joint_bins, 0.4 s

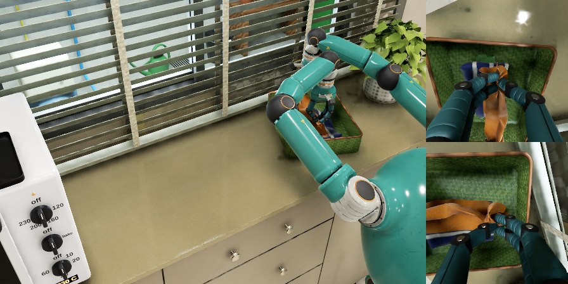R joints 134 33 -79 35 -80 99 -125, 677 -78 128, 9 5 -99, 93 -37 6, 0, tips 0 -8 146, 12 4 147, -12 3 146. L joints 142 45 -83 87 117 -93 -39, 487 3 131, 0 -1 -100, 37 93 -1, 0, tips 0 11 146, 12 -5 147, -12 -5 147. Torso joints 362. Base. Camera -446 983 1055, 68 -39 -62, -50 -86 -1

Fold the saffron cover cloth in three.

118 115 128 123 125 108 132 1 128 128 128 128 128 128 128 128 128 115 144 119 145 118 142 121 0 128 128 128 128 128 128 128 128 128 127 128 128 128
